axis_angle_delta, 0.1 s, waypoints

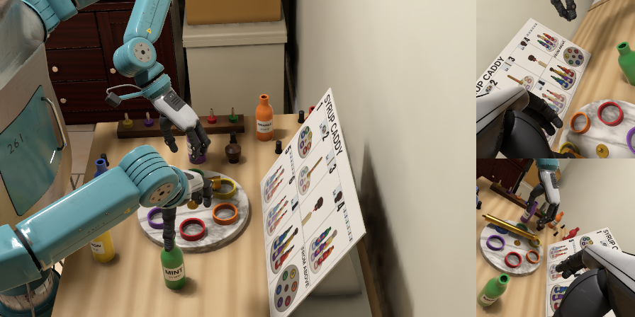R 495 -133 232, 0 0 -100, 21 98 0, 96, tips 15 -12 123, 21 106 124, 4 106 125. L 408 129 166, 2 1 -100, -95 30 -1, 37, tips 15 -21 124, 21 -73 125, 4 -73 125. Base. Camera 789 -874 1026, -20 74 -64, 97 23 -4

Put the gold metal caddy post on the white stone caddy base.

right position: 0.0 0.0 0.1; rotation: -0.56 0.32 -0.76 0.3
left position: -0.1 0.2 -0.6; rotation: 0.04 0.04 -1.00 8.6; gripper: 4.0; thumb: 0.0 0.1 0.0; index: 0.0 0.0 0.0; middle: 0.0 0.0 0.0
base: 0.0 0.0 0.0
